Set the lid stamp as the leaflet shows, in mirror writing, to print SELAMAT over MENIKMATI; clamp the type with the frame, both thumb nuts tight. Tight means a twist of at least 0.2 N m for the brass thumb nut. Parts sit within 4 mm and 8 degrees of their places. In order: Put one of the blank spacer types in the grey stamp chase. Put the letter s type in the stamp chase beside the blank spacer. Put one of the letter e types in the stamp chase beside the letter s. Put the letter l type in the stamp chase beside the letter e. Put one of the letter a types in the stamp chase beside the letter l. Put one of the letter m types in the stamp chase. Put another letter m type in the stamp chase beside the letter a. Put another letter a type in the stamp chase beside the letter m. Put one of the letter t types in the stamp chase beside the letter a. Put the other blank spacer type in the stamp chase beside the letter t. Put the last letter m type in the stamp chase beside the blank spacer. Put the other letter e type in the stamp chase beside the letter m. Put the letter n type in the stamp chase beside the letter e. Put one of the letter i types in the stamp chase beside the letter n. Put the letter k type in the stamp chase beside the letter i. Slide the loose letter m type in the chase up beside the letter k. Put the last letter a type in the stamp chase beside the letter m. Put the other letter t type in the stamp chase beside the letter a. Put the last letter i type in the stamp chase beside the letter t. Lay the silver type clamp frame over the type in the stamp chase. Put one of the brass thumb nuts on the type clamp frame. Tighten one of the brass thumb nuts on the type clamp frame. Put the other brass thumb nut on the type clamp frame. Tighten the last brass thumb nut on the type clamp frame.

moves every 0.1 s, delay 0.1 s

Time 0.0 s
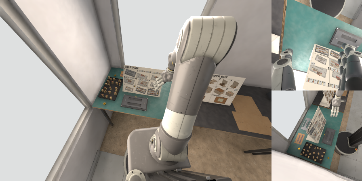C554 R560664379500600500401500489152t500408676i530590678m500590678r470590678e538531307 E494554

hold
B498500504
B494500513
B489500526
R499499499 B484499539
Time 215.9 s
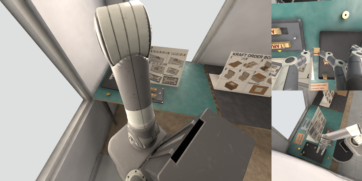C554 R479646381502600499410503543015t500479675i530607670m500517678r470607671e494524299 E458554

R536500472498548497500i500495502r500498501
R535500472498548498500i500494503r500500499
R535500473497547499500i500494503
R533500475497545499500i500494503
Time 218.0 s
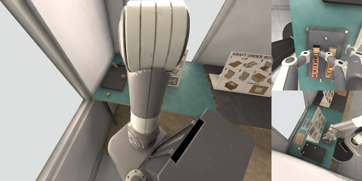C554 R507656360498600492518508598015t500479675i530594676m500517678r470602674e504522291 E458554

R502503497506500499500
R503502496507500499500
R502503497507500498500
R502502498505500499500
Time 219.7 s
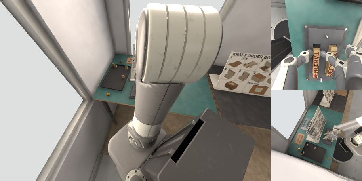C554 R508656358500600504518496598025t500474676i530597675m500522679r470604673e512521281 E458554

R496481501t500499500i500522487
R489482502i500517488m500501500r500506496
R476489504500500502500i500511491r500512490
R464497507500500504500i500507494
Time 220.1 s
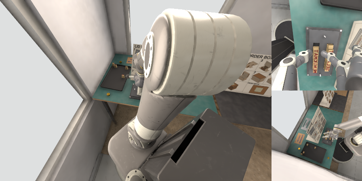C554 R503648360499600505518496598028t500473676i530620660m500525678r470616664e515521277 E458554

R452500513500500505500
R444500520500500506500
R441500526500501508500i500501499
R443501533501501509500r500501499
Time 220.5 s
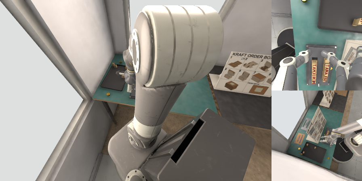C554 R479648368491599504519497598028t500473676i530624657m500525678r470624658e505521287 E458554

R448500540501501508500
R453500546502501508500
R458500551502501509500
R465500556502501509500e467518539
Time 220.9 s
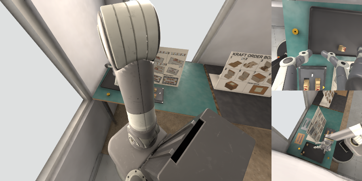C554 R460648384482598505520498598028t500473676i530624657m500525678r470625657e489526303 E458554

R471500561502501508500
R475500563502500508500
R482500565502501508500
R486501566502501507500
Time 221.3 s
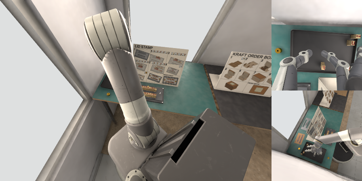C554 R446648410471596506521500598028t500473676i530625657m500525678r470625657e478536323 E458554

R490501566502501507500
R494500564502501506500
R498501556502501505500
R499503544502501505500
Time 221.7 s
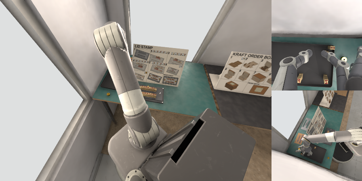C554 R442648438464593507522501598028t500473676i530625657m500525678r470625657e476552342 E458554

R500505529
R501507517502501502500
R501504508
hold
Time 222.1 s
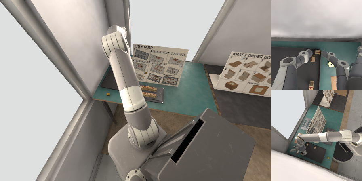C554 R441651449460591508522501597028t500473676i530625657m500525678r470625657e477559349 E458554

hold
R501500500
hold
hold
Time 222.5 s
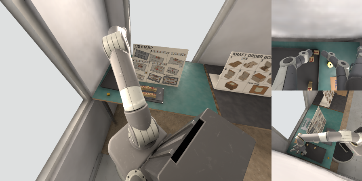C554 R441651449460591509523500597028t500473676i530625657m500525678r470625657e477558349 E458554

hold
R500505499
R500510498
R500514499501501500500
R500515500
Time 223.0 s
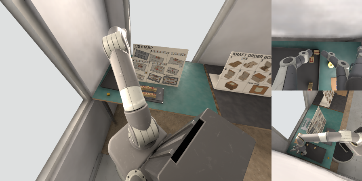C554 R441655449460591510523500597028t500473676i530625657m500525678r470625657e477559349 E458554

R500513499
R500509500
R500505500
hold
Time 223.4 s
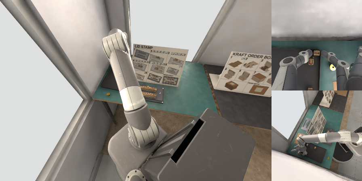C554 R441659449460591510524499597028t500473676i530625657m500525678r470625657e476560350 E458554

hold
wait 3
R500500499
hold
hold
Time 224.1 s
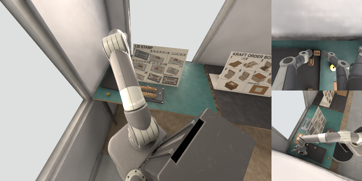C554 R441659449460591510524499597028t500473676i530625657m500525678r470625657e476560350 E458554

hold
Rt500505500m500494500
R500501500
R500500500m500494500
Rt500505500m500494500
R500498500t500505500m500494500
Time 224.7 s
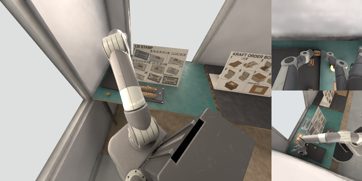C554 R441659449460591510524499597019t500478676i530625657m500520679r470625657e476560350 E458554

R500497500t500501500m500496499
R500491500t500503498i500497503m500491496r500497503
R500483499t500507497i500493506m500486494r500493506
R500475498t500509496i500493506m500485493r500493506
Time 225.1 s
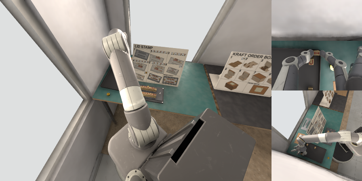C554 R441656449460591510524499597016t500478676i530623658m500517678r470624658e477558349 E458554

R499472495500503499500t500510496i500492506r500492506
R500480486500510499500i500492506r500492506
R499490474500517500500t500510497i500492506m500486495r500492506
R500496464501523500500i500492505r500492505
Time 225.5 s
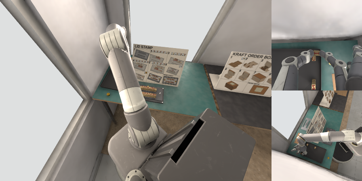C554 R441647444462591515534499594015t500479675i530614666m500517678r470614666e475549339 E458554

R501499458501528499500i500492505r500492505
R502500458501528498500t500509497i500492505m500485494r500492505
R503500465501525498500i500492505r500492505
R504500470500522499500i500492504r500493504e488487463
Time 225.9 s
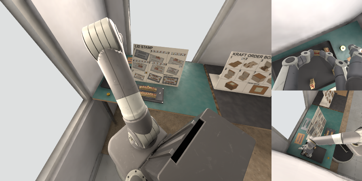C554 R443646426473591532572497570015t500480675i530603673m500517678r470603673e472536318 E458554

R505500472500521499500e489490466
R504500473500521498500e492492468
R505500474500521498500i500496501r500498501
R506500475500521498500
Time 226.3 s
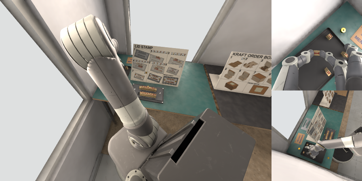C554 R445646415484591538588496547015t500480675i530597675m500517678r470599675e468532303 E458554

R507501475500521498500
R508501475500522498500
R508500475499522497500
R511500473499525497500
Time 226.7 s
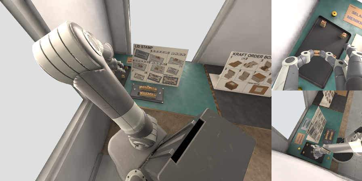C554 R449646404498591541599495515015t500480675i530594676m500517678r470598675e460533289 E458554

R516500471500529497500
R518499470500531497500
R522499467499535497500
R532500462498544497500
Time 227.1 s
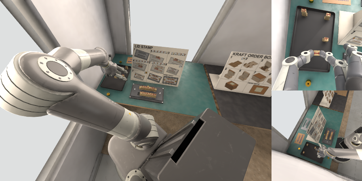C554 R457646390518591537595493471015t500480675i530594676m500517678r470598675e445543274 E458554

R541499459498550497500
R547499461498552497500e465537500
R552500465497551497500e474528519
R555500470496549498500e481521534
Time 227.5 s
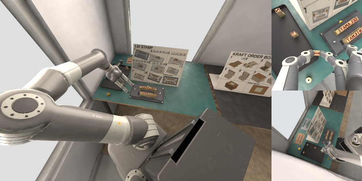C554 R476646372539591513550490414015t500480675i530594676m500517678r470598675e431558272 E458554

R553501476496544498500e488515542
R545501482496536499500
R534505488497526499500
R522512493498515499500
